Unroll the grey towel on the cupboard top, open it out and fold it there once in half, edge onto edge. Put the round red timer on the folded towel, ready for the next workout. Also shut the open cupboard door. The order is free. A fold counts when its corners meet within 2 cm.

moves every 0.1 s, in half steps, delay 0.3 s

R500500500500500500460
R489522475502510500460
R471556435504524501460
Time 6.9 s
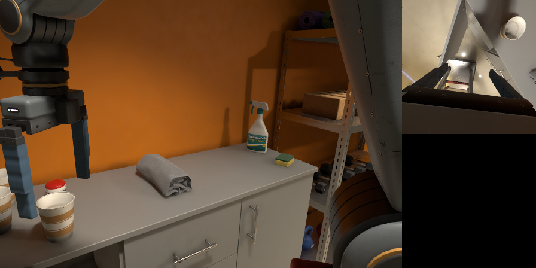C517 R444564353501600500519500598128e532445317

R461580408506534501500
R461582402505536503460
R458584401505538503460
R459584403505538503460
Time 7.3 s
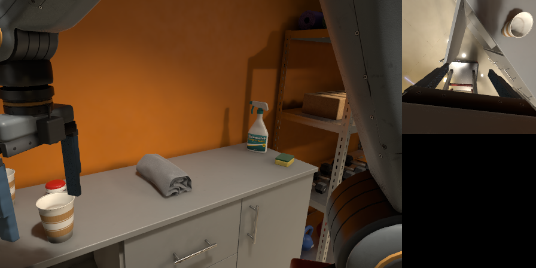C517 R440571344501600502530498595111e528446316

R459584403505536503460
R459584403505536503460
R459586403505538503472
R461586404505538503500
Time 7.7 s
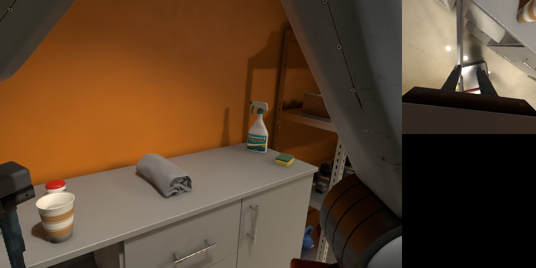C517 R432590323501600507556494583038e515450312

R467594418503532504500
R474604439502524502500
R486610470500516502500
R497612494500508502500
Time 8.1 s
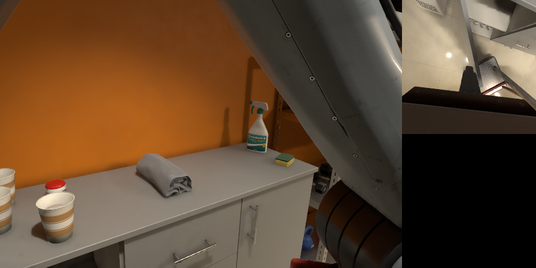C517 R424608303502599511576491564000e498460303

R509600521
R517586536
R523556549
R526526557
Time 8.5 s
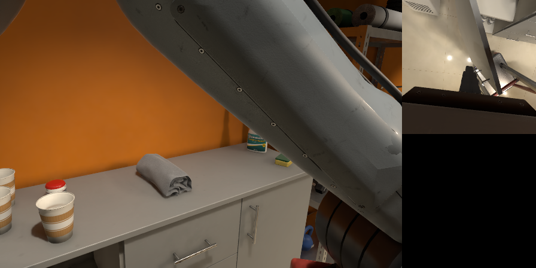C517 R422632298503599513582490556000e482473297

R531504568502500502500
R533500580506500503500
R537500596510498503500
R534498604513498504500
